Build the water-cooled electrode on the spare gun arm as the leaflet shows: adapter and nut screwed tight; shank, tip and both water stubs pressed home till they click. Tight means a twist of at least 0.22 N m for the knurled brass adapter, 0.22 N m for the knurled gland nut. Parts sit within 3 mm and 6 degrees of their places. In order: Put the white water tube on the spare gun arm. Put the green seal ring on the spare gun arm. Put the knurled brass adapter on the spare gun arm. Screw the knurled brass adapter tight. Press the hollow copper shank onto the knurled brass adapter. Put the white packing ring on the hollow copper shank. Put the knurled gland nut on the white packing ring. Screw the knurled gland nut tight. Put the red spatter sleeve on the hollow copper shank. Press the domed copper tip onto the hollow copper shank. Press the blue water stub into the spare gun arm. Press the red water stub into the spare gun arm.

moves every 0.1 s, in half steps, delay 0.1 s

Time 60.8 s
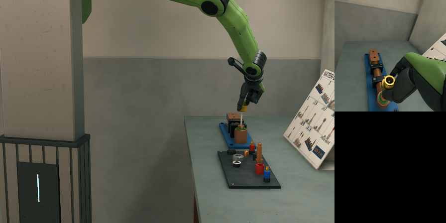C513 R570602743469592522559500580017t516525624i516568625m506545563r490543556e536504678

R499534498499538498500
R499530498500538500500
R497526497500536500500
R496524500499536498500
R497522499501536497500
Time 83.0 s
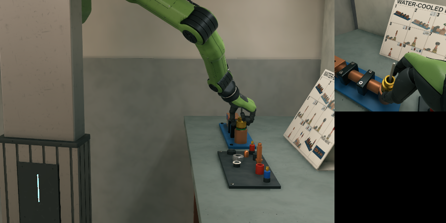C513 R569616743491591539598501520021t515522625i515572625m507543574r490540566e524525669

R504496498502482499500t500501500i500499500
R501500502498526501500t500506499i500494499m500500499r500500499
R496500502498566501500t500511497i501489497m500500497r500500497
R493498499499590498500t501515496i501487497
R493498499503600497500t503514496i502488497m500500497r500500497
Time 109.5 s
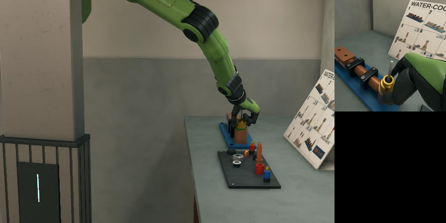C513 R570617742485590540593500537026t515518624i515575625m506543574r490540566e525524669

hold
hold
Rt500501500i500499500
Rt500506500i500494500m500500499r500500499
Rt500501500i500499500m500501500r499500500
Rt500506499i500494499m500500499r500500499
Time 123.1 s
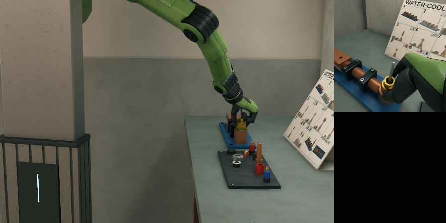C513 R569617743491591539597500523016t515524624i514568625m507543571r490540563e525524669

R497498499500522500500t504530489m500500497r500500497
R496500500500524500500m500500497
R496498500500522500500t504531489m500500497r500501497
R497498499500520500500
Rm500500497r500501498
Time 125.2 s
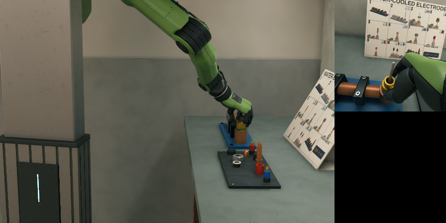C513 R569617743511591541597500474017t513525624i515568626m507545563r490543556e520533670

R497500499
R497498499500504500500
hold
hold
R497500499500510500500
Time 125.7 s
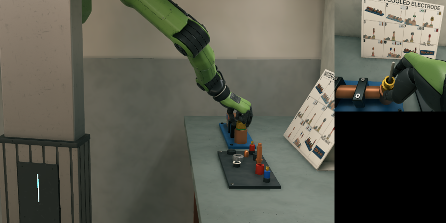C513 R569617743513591540595500469017t513525624i515568626m507545563r490543556e519535671

R497500499500520500500
R497500499500520500500t508530490
R497500499500516500500
R497500499500510500500
hold
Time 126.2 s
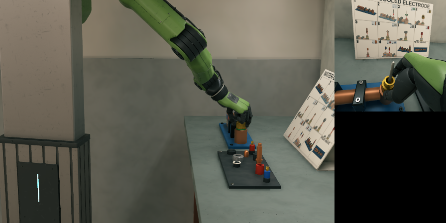C513 R569617743518591538591500458017t513525624i515568626m507545563r490543556e517538673

hold
Rt504516496i502483495
Rt499500500i500499500
Rt500498500i500501500
Rt500497500i500502500
Rt501496500i500503500
R500498500t501493500i500507499m500499503r500499502
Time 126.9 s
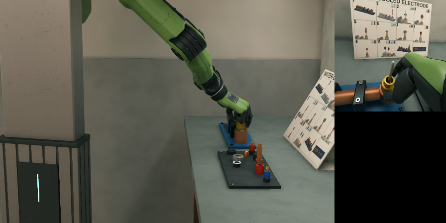C513 R569617742518591538590500456020t512523624i515571626m507545563r490543556e517538673

Rt502493500i500508499m500499506r500498506
Rt502496500i500505499r500497507
Ri500501500m499500506r500498506
Rm499500505r500499504
Rm500499505r500500503
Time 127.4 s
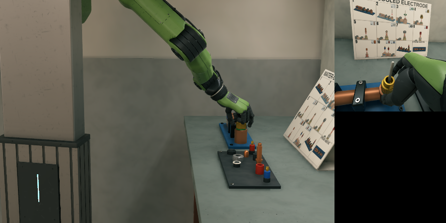C513 R569617742519591538590500456030t515516624i515579625m507544569r490540563e517538673

hold
hold
R500500500t500505500i500495500
hold
R500500500500502500500
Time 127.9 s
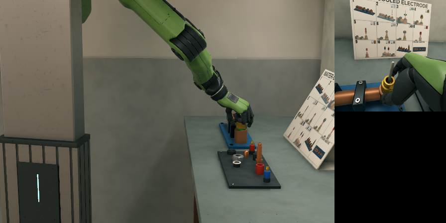C513 R569617742519591538590500456026t515518624i515575625m507543574r490540566e517538673

Rt500503500i500496500
Rt500503500i500496500
Rt500503500i500496500
Rt500503500i500496500
R500500500500502500500t500504499i500495499
R498500501500508500500t501516497i502484496m500500498r500500498
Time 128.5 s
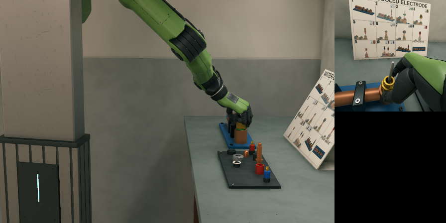C513 R569617742519591538589500455019t515522624i515570626m507543574r490540566e517539674

R498500501500512500500t503527492i504474491m500500497r500500497
R499500503500516500500t503530490i504471489m500500497
R499500503500518500500t504527491i503473490m500500497r500500497
R499500503500518500500m500500497r500500497
R501500502498516501500t506529490i505470489m500500497
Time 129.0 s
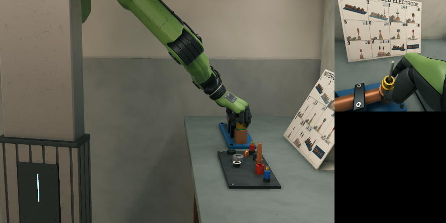C513 R569617742523591536584500445016t512525624i514568625m507543571r490540563e515542676

Rt507529490m500500497r500500497
R500500500m500500497
Rm500500497r500501497
hold
Rt508528490m500501498r500501498
hold
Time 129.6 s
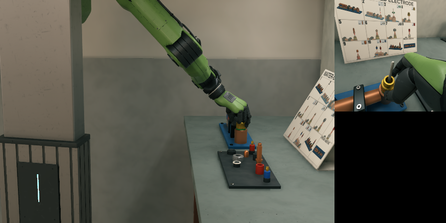C513 R569617742525591533580500440015t512525623i515569625m507543565r490541557e514544678

R501500502500502500500
R501500502500510500500t508528490m500501499r500501499
R501500502500516500500
hold
Rt510529490
R501500502500502500500
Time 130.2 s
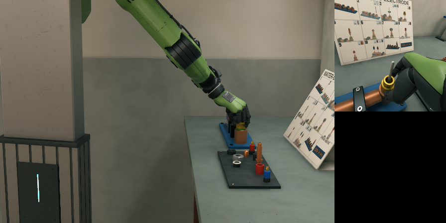C513 R569617742527591531576500435016t511525623i516569625m507545563r490543556e513545680

hold
hold
R501500502500510500500
R501500502500516500500
hold
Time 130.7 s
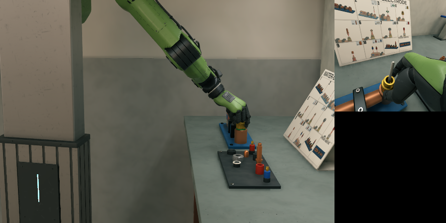C513 R569617743528591531574500432017t514525624i516568625m507545563r490543556e513546681

hold
hold
R500500500500510500500
R500500500500516500500
R498500501498512501500
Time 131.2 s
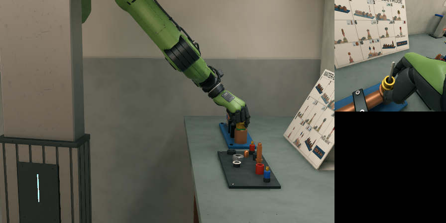C513 R569617743530591529569500428016t513525624i516568625m507545563r490543556e512547683

Rt510529490
R500500500500502500500
hold
hold
R500500500500510500500
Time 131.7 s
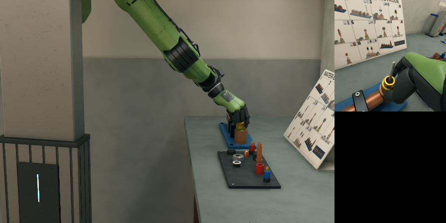C513 R569617743531591527566500425016t513525624i516568625m507545563r490543556e512548684

R500500500500516500500
R500500500500512500500t512529490
hold
hold
Rt506515497i501485496
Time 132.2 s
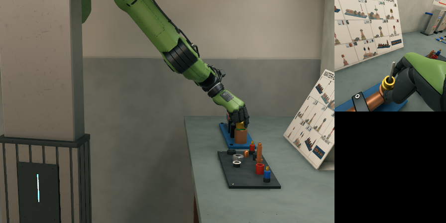C513 R569617743533591525561500420016t514525624i516568625m507545563r490543556e511549686

Rt499500500i500500501
Rt499499500i500502500
Rt499498500i500503500
Rt500497499i500503499
Rt501493500i500508500m500499503r500499502
Rt502493500i499506500m500499506r500499505
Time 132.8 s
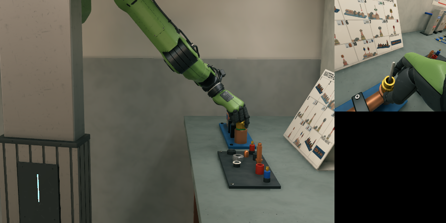C513 R569617743533591525560500420021t512522624i516571626m507545563r490543556e511549687

Rt502495501m500498507r500498508
Rt502499501m500499507
Rm499500505r500499505
hold
Rm500501502r500500502
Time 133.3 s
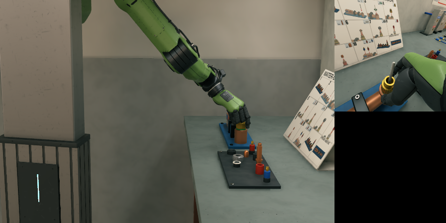C513 R569617743533591525560500420029t515516625i515577626m507543572r490540564e511549687

Rm500500501
hold
hold
R484482490497490497500
R469462479495476494500
R457450482497464493500
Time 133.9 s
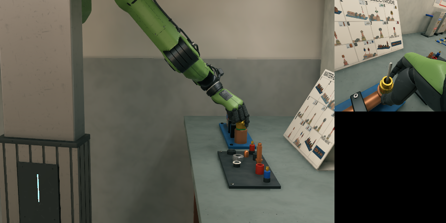C513 R568615742533591525562499422029t515516625i515577626m506543574r490540566e512548684

R452448495497456497500t500505500i500495500
R449462523499452503500
R452480545502450505500t500505500i500494500
R457494555503450507500t500504499i500496499
R458498554501450506500t501510498i501490498m500500498r500500498
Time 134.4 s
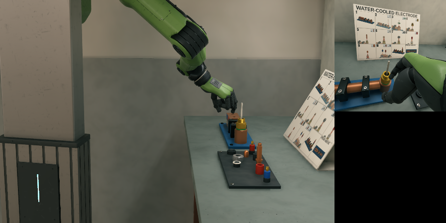C513 R554604746519591536590498457022t515521625i515572626m506543574r490540566e518536671

R459500549500450504500t500502500i500497500m500501500r499500500
R459502549502448504500t500505499i500494499m500500499r500500499
R460508548501448502500t499496501i499504501m500500502r500500501
R460512548502450499500
R463520545504454498500m500500501
